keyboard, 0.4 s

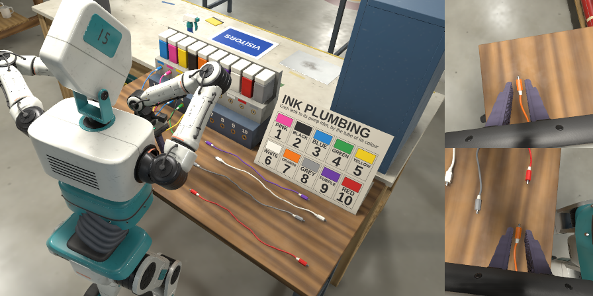R -184 1018 992, 29 93 -23, -62 0 -79, 24. L -522 1017 1260, -29 93 23, 62 0 78, 25. Base. Camera 1071, 2 69 73, 100 -3 0

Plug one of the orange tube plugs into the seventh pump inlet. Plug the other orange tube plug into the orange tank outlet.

R> f26 s1 L> f28 s1
